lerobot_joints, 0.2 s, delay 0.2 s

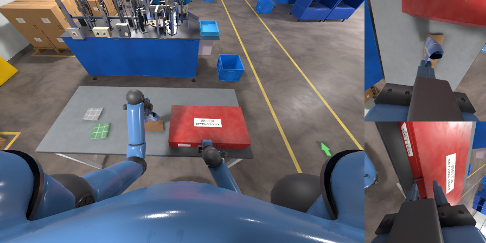R joints -28 -27 135 -16 -77 -63, 373 -130 965, 58 0 -81, 81 -1 58, 39. L joints 0 16 112 1 -110 -92, 561 212 1045, 33 -1 -95, -94 3 -33, 3. Torso joints 759. Base. Head 0 58. Camera 98 -1 1671, 53 0 -85, 0 -100 0
{"right_j1.pos": -27.7, "right_j2.pos": -26.5, "right_j3.pos": 134.8, "right_j4.pos": -16.2, "right_j5.pos": -76.5, "right_j6.pos": -62.6, "right_grip.pos": 42, "left_j1.pos": 0.0, "left_j2.pos": 16.5, "left_j3.pos": 112.3, "left_j4.pos": 0.9, "left_j5.pos": -109.8, "left_j6.pos": -91.6, "left_grip.pos": 3, "t1.pos": 759.2, "forward.pos": 0.0, "left.pos": 0.0, "turn_left.pos": 0.0, "pan.pos": -0.1, "tilt.pos": 58.0}

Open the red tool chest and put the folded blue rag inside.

{"right_j1.pos": -28.1, "right_j2.pos": -26.4, "right_j3.pos": 134.8, "right_j4.pos": -16.5, "right_j5.pos": -76.8, "right_j6.pos": -62.3, "right_grip.pos": 42, "left_j1.pos": 0.3, "left_j2.pos": 16.4, "left_j3.pos": 112.4, "left_j4.pos": 1.1, "left_j5.pos": -109.6, "left_j6.pos": -91.7, "left_grip.pos": 0, "t1.pos": 759.2, "forward.pos": -6.6, "left.pos": -27.0, "turn_left.pos": -0.1, "pan.pos": 0.0, "tilt.pos": 58.0}
